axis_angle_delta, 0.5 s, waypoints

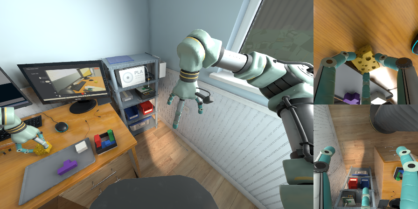R 433 -130 315, 0 0 -100, 0 100 0, 142, tips 0 -82 147, 71 41 147, -71 41 147. L 481 644 53, 0 0 -100, 96 28 0, 51, tips 0 31 146, 30 -16 146, -31 -16 146. Base. Camera 112 -4 612, 79 -5 -62, -7 -100 0

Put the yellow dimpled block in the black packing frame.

right position: 0.0 0.0 0.0; rotation: 0.75 -0.67 0.00 0.1
left position: 1.2 -8.4 5.4; rotation: -0.01 -0.10 -1.00 16.3; gripper: 3.6; thumb: 0.0 -0.7 -0.2; index: -1.4 0.6 -0.5; middle: 1.4 0.7 -0.5
base: 0.0 0.0 0.0
